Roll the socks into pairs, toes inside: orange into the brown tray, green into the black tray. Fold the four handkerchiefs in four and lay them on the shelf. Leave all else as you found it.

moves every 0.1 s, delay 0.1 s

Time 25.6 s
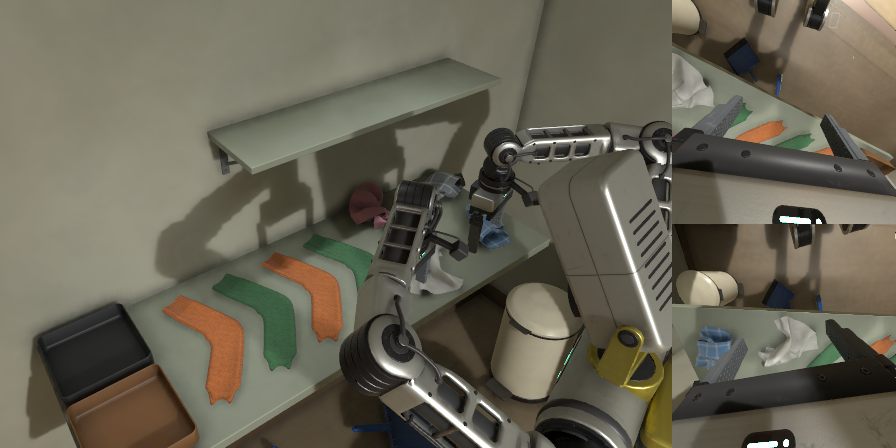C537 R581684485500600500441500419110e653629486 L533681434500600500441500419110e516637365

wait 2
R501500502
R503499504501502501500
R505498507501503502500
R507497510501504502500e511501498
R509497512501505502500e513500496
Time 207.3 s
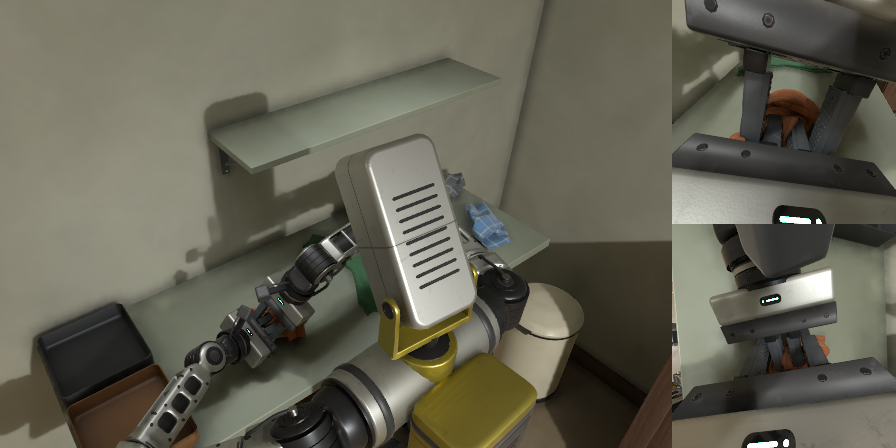C537 R461717443445583495433460562042e542674497 L472718456557528578566541437008e422700344

L498499498
R500501500 L498499497
L497500496
R500501500500500500497 L497499496
L496499495
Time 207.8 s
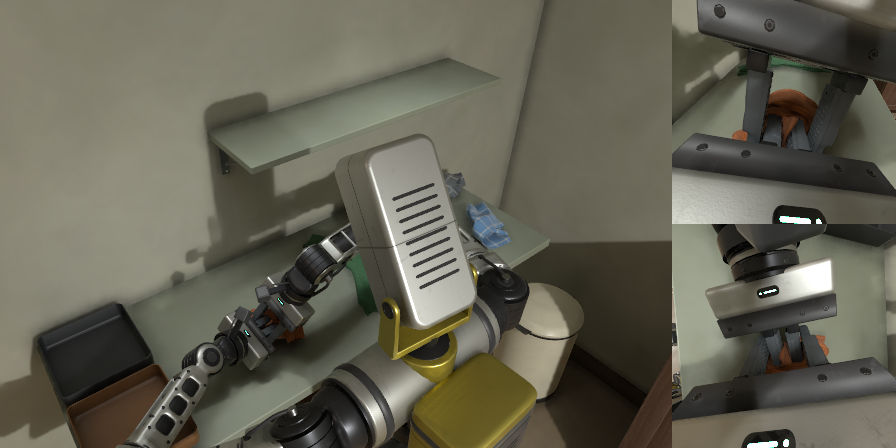C537 R461717443445583495433460562042e542675497 L471717455557528578566541437008e422699342

R500501500 L496499495
L496499495
R500501500 L496499495
R500501500 L496499495
R500502500 L496499495
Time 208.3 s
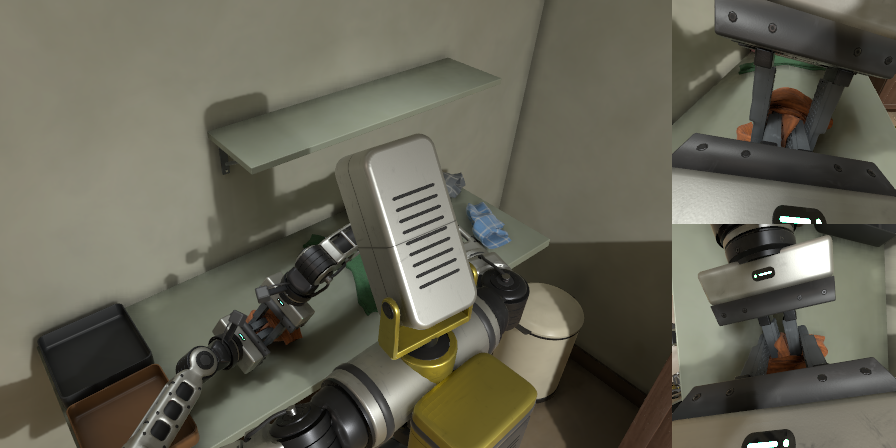C537 R461717443445583495433459562039e541675497 L469717452557528578566541437008e423699338

L496499494
L496499495
L498499497
L499500499
hold
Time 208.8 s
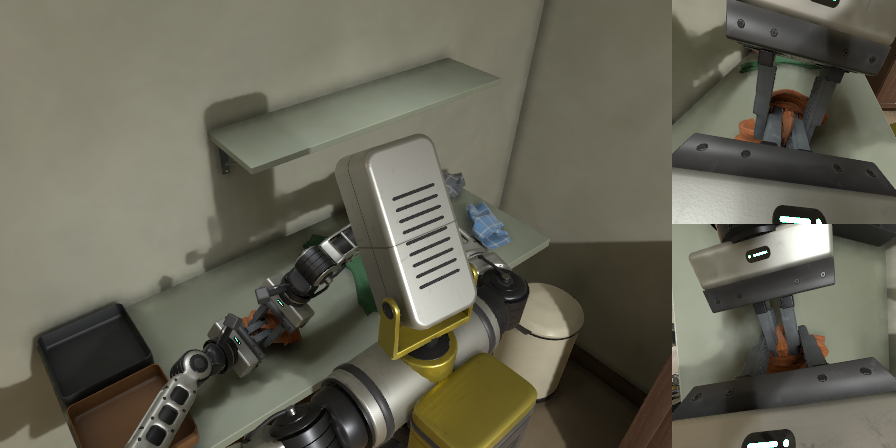C537 R461718443445583495433460562039e541675497 L467716450557528578566541437008e424698336

hold
hold
R500500500500500500506 L500500500500500500506
hold
hold
R500500500500500500497
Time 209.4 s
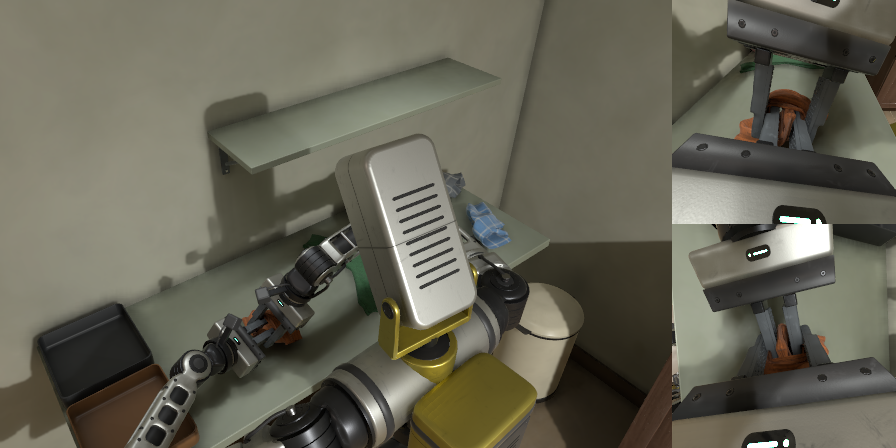C537 R461718443445583495433460562046e541675497 L467716450557528578566541437014e424698336

hold
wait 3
L499500499
R500501500 L498500498
L497500496
R501501501 L496499495
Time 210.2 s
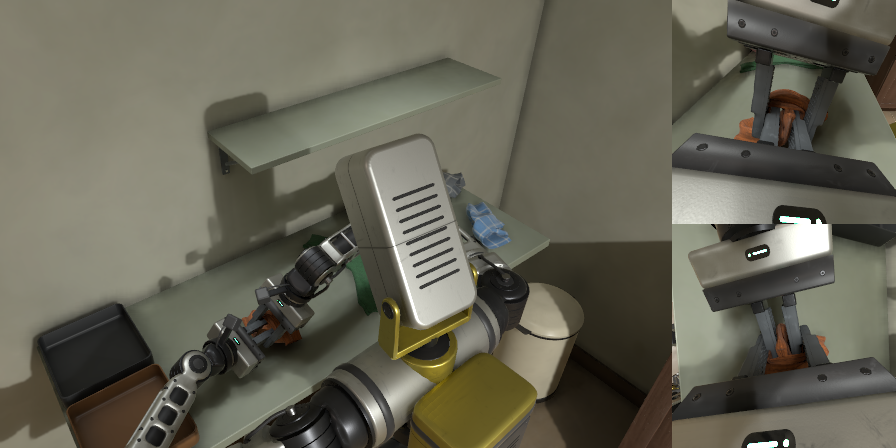C537 R460718443445583495433460563044e541675497 L467717449557527578566541437013e424698335

R501501501500500499497 L496498495
L496498495
R501502502 L496499495500501500505
L495499495
R501502502501501500497 L495498494
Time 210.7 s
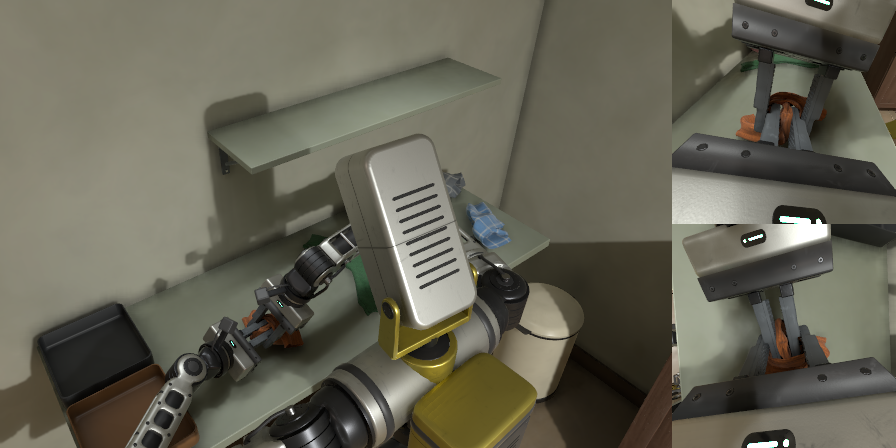C537 R460718443445583494433460562044e541675497 L466716447558527577566540436014e424698333

L494498493
R502503504 L494498493
L495499494
R500501500 L495499495
L495499494
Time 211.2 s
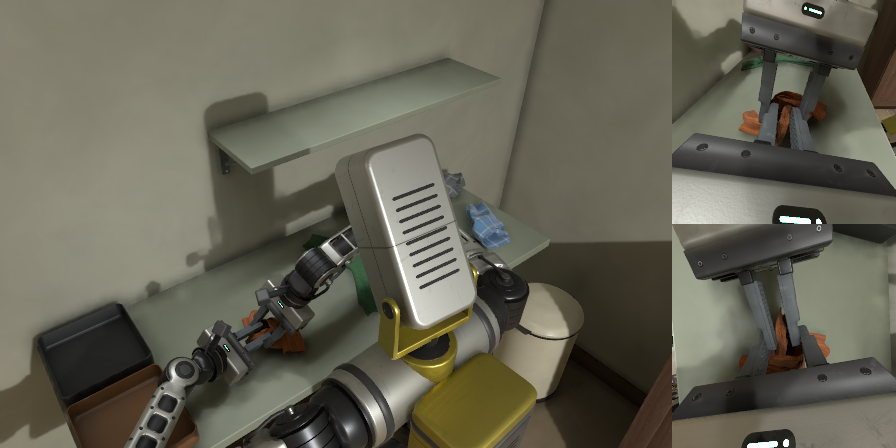C537 R461719444445583496434459563040e541676497 L463716444557528577566541437017e425696329

L497499495
hold
hold
R500500500 L500500500
hold
R504494500
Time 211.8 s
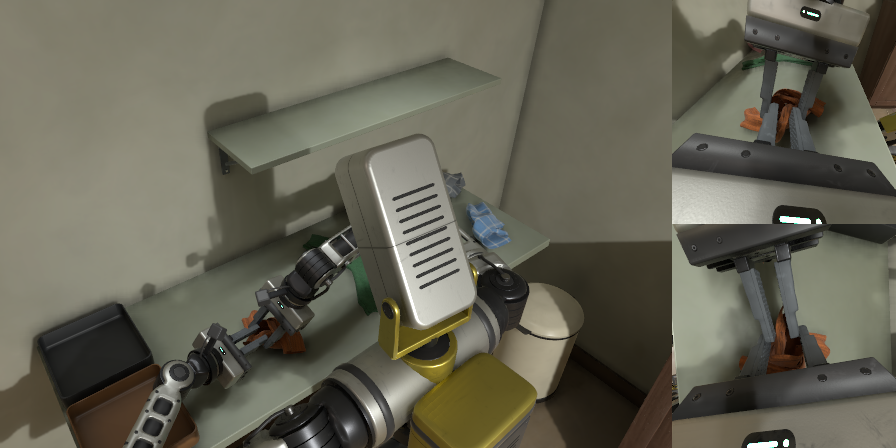C537 R461719443445583496433459563040e541676497 L462715442557528577566541437017e426695328

R509485499500500500504
R514478501500500499500
R518477504500500497500
R519479508501499493500
R518484511502499488504
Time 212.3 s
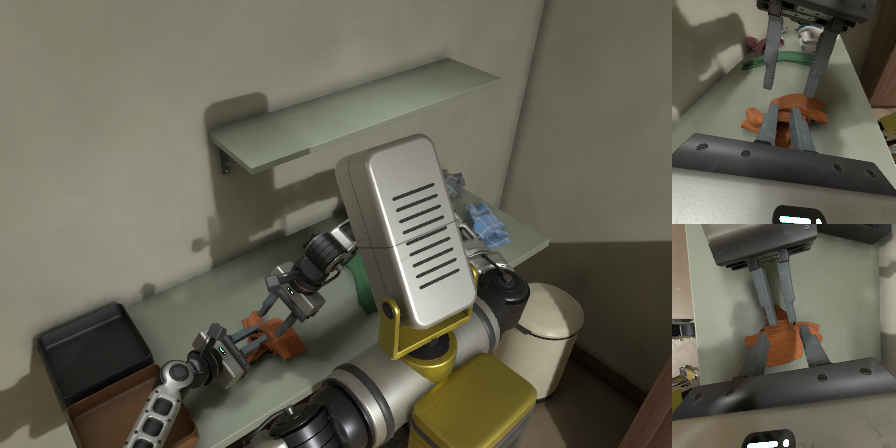C537 R469708445449586496431462562044e546669499 L462715442557528577566541437017e426695328

R516489512502499486500
R516491512502498486500
R515492514503498485500
R514494516503499485500
R511497514502499488500
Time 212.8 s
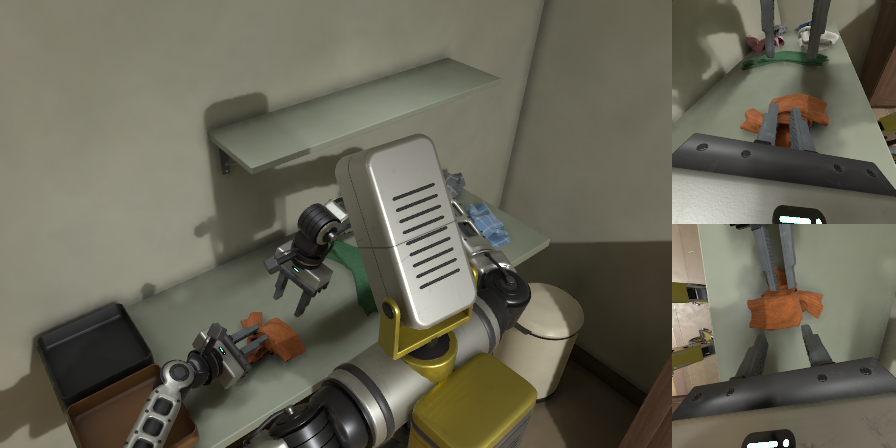C537 R477703453475597500421480558048e546662498 L462715442557528577566541437017e426695328

R508499512501499491503
R504499507501499494500
R501500503
hold
hold
hold
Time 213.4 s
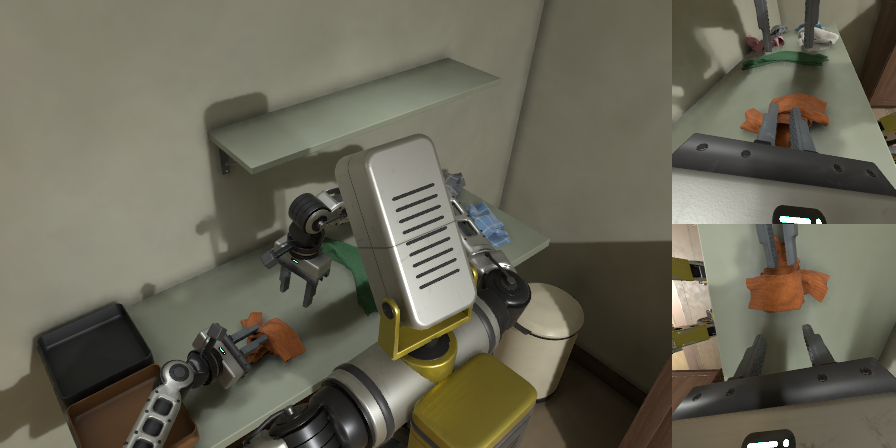C537 R479703456484599501419486557051e546661498 L462715442557528577566541437017e426695328

hold
R506500502500504500500
R513501504500508499497
R520502507501511498500
R524503509501513497500
R527504510501515497500
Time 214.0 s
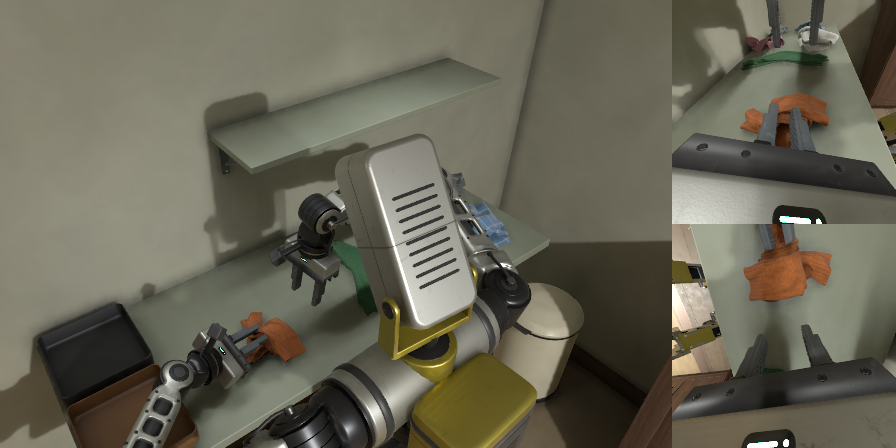C537 R487704459487599504429487569048e552661500 L462715442557528577566541437017e426695328

R528506510501516497497
R527507510501515497500
R527508510501515497500e521498504
R527508510501515497500
R527509510500515498500
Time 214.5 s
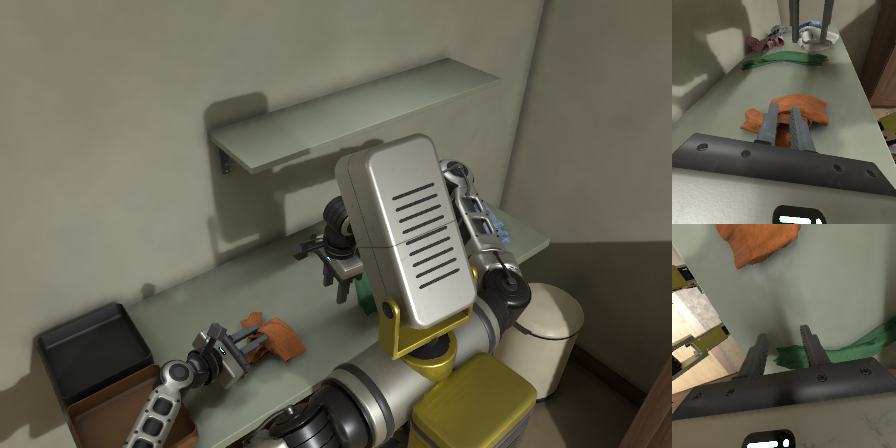C537 R503708465493599509452489587045e564661503 L462715442557528577566541437017e426695328

R528512510499516498500
R528514510499516499497
R527516510500515499500
R526517510500515499500
R521515508499512500500
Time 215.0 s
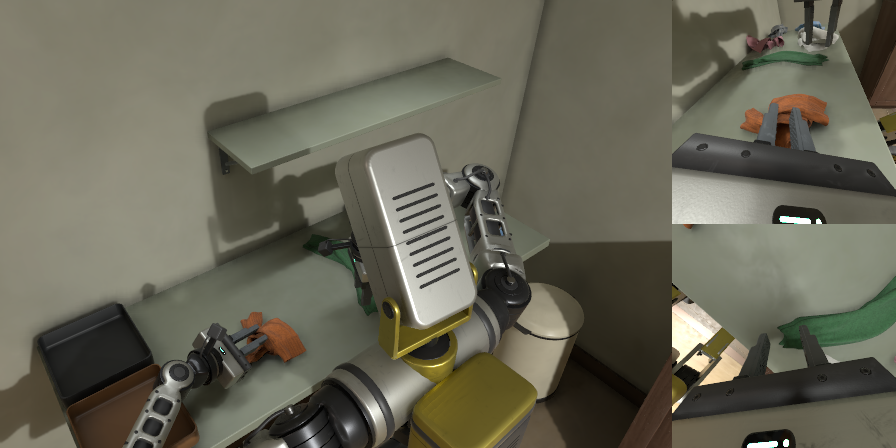C537 R519717472498600509482491598042e580666505 L462715442557528577566541437017e426695328

R515511505499508500500
R508506503500504499500
hold
R500500500500500500500
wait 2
R501502500
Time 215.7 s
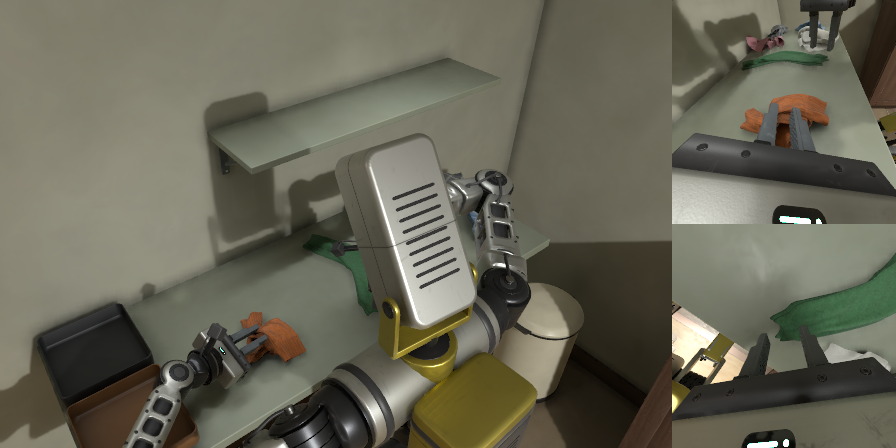C537 R522719473499600509488491599042e585668504 L462715442557528577566541437017e426695328

R502506501
R502510501
R502512501499500500500
R502513500
R502513500
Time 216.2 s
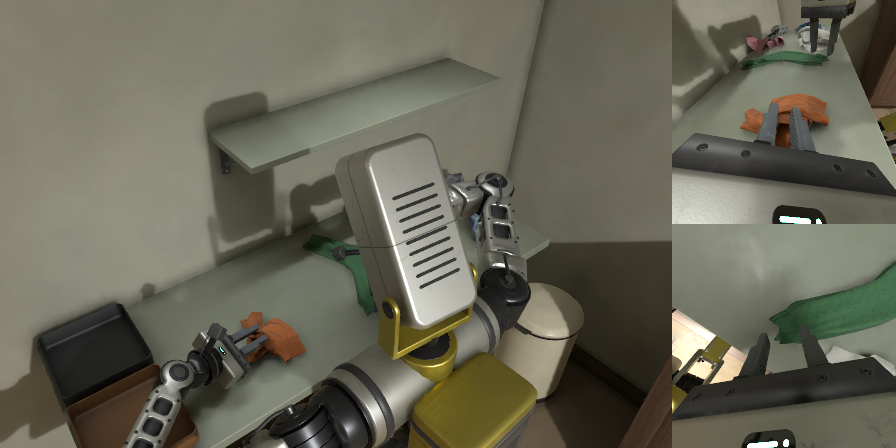C537 R523724473499600508487492599042e586671505 L462715442557528577566541437017e426695328

R501511500
R500508501
hold
hold
hold
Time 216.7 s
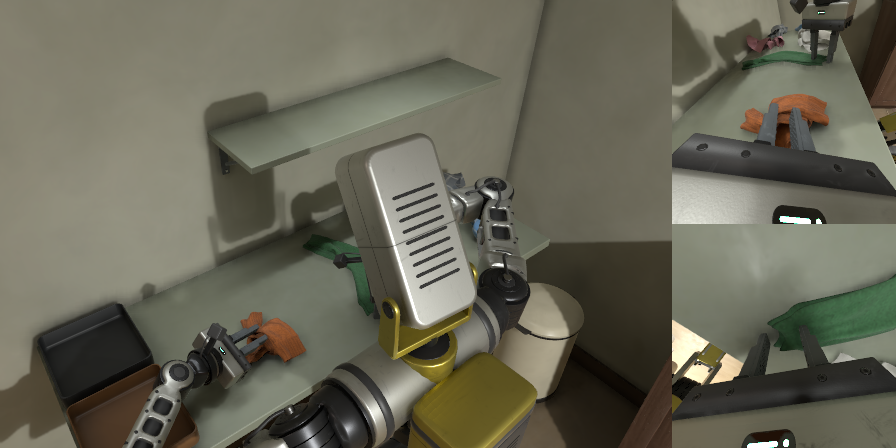C537 R523728473499600508487492599042e587673505 L462715442557528577566541437017e426695328

hold
R500501500
hold
hold
R500501500
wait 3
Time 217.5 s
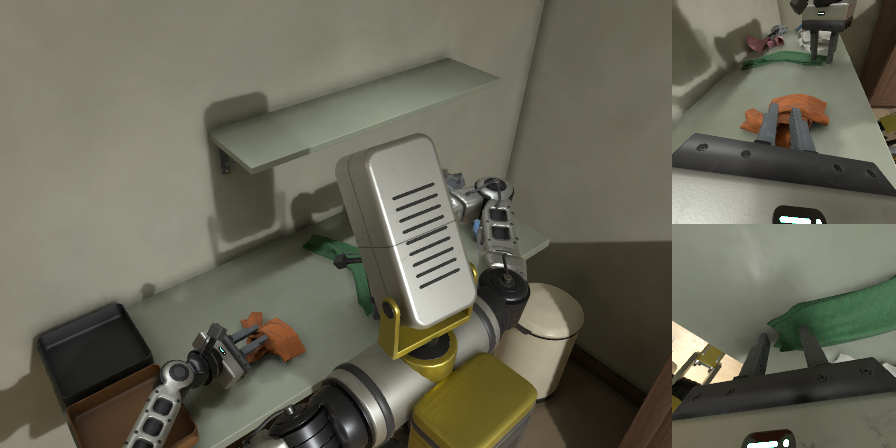C537 R523728473499600508487492599042e587673505 L462715442557528577566541437017e426695328

R500500500500500500496
R500501501
R500501501500500500493
R500500502
R499500502500500500496
R499501502
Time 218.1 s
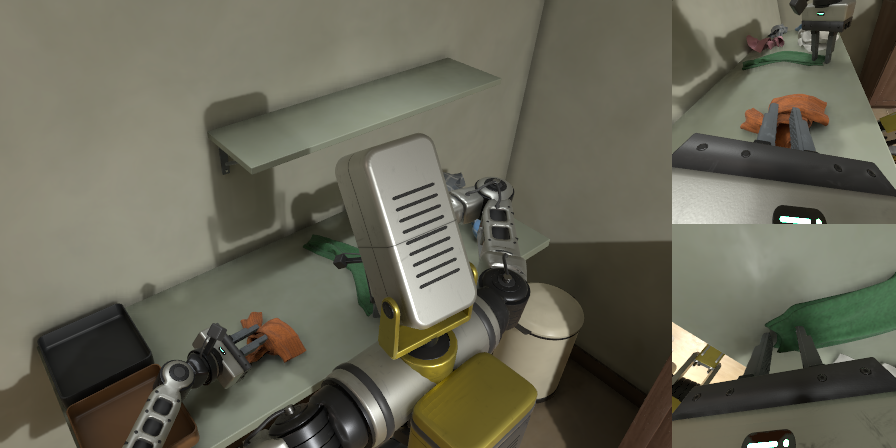C537 R523728474499600508488492599029e587673505 L462715442557528577566541437017e426695328

R500501502500500500496
R500501502
R500501502500500500495
R500501502
R500502502500500500496
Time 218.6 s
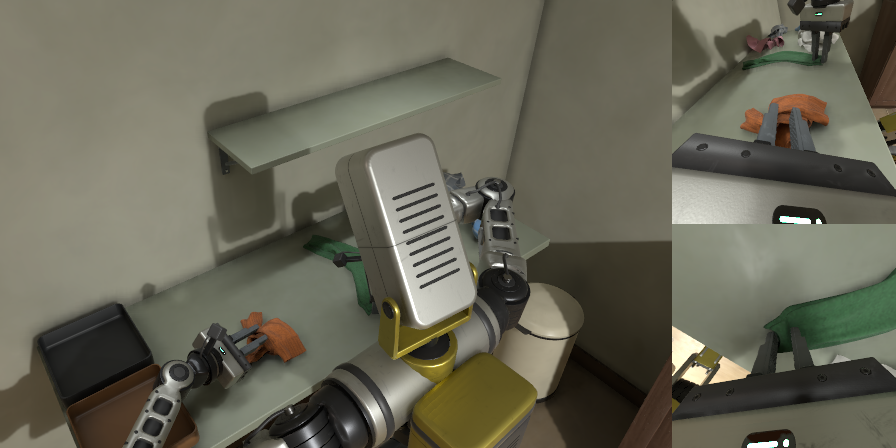C537 R523728475499600508488492599020e587673505 L462715442557528577566541437017e426695328

R500502502
R500501502500500500496
R500501503
R500502502499500500497
R500502503
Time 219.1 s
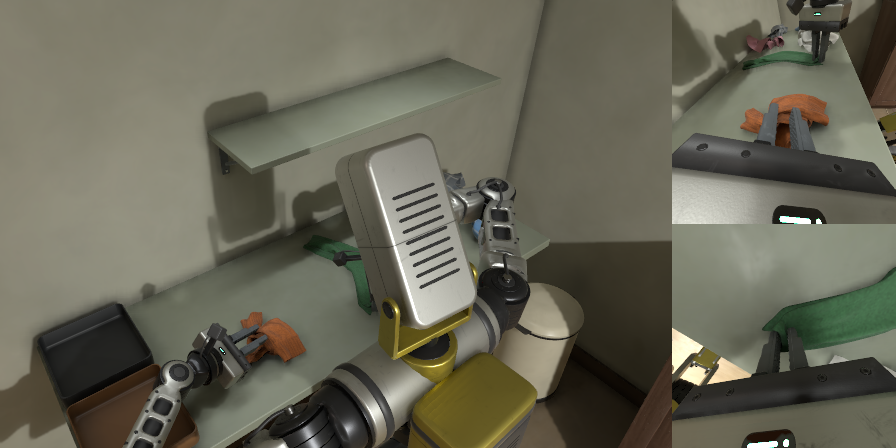C537 R523728476498600508487492599010e588673504 L462715442557528577566541437017e426695328

R500502503500500500497
R500501503
R500501502
R500502503
R500501502
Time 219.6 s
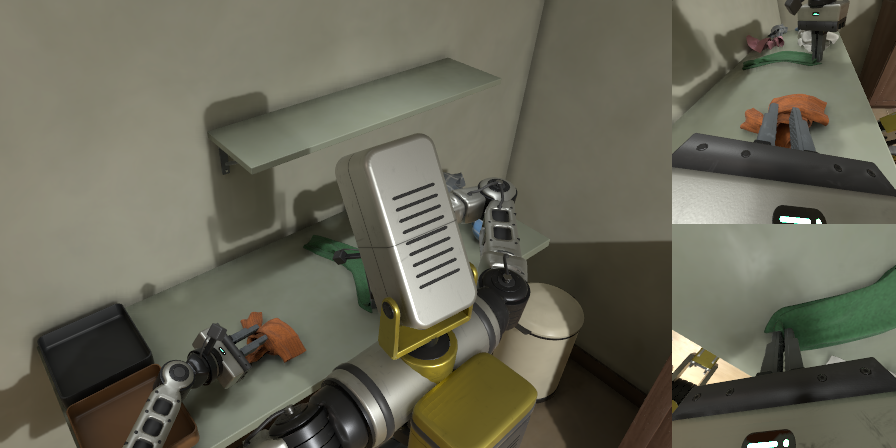C537 R523728477498600508487492599005e589673504 L462715442557528577566541437017e426695328

hold
R500502501
hold
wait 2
R500500501497500499500
R500498501494500499500
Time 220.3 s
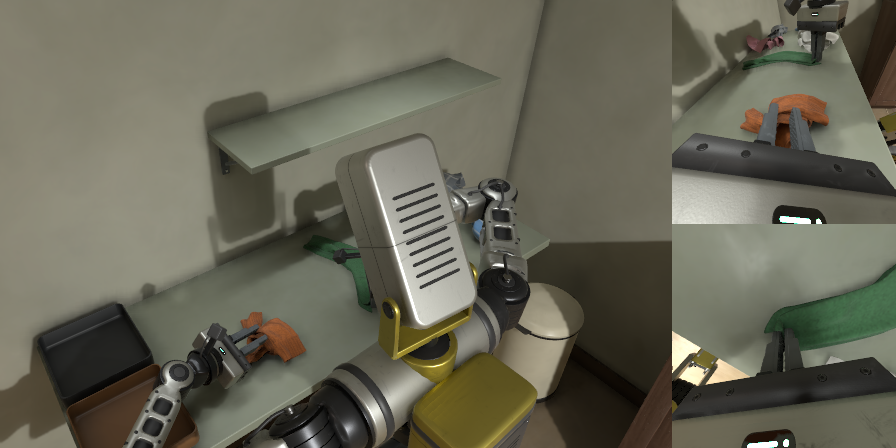C537 R523728477499600505487495599005e589674504 L462715442557528577566541437017e426695328

R499496501492500499500
R499494501490500499500
R500493502488500498500
R500494502488500498500
R499494502488500499500
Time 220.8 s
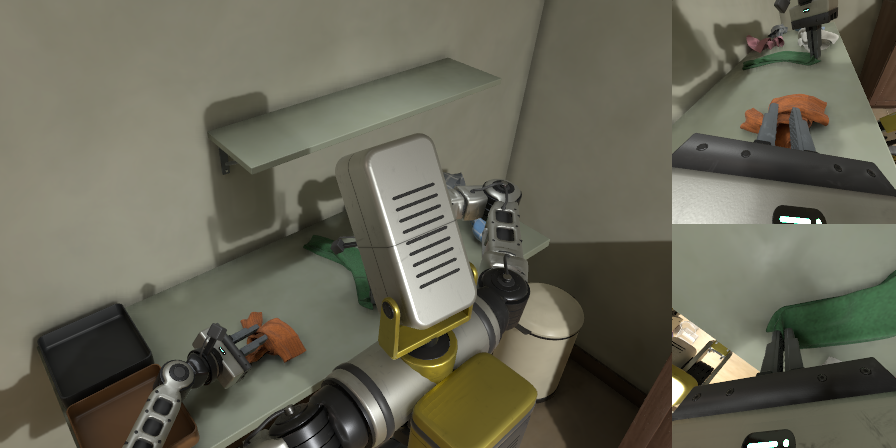C537 R522725478502599486487514598005e591674504 L462715442557528577566541437017e426695328

R500495502488500499500
R500495503488500499500
R500495503489500499500
R500496503491500499500
R500498502494500499500
